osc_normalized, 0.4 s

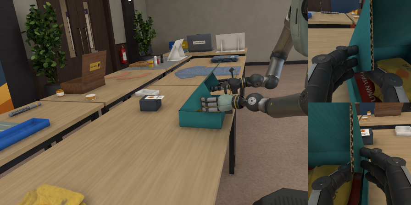R 500 -154 132, 98 13 -14, 13 -99 0, 1, tips 0 -11 145, 23 9 147, 0 8 147, -23 16 143. L 500 123 133, 95 -30 -12, -30 -95 1, 0, tips 0 6 145, 23 -9 146, 0 -10 147, -23 -15 143. Base. Camera 297 1179 480, 38 -88 -30, -92 -37 -9

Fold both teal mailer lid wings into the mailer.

[-0.036, -0.016, 0.001, 0.001, 0.000, 0.006, 0.57, 0.000, -0.086, 0.003, 0.000, 0.103, -0.005, 0.000, 0.104, -0.006, 0.000, 0.089, 0.017, 0.000, 0.002, -0.001, 0.000, 0.000, 0.000, 1.00, 0.000, 0.000, 0.000, 0.000, 0.000, 0.000, 0.000, 0.000, 0.000, 0.000, 0.000, 0.000, 0.000, 0.000, 0.000]
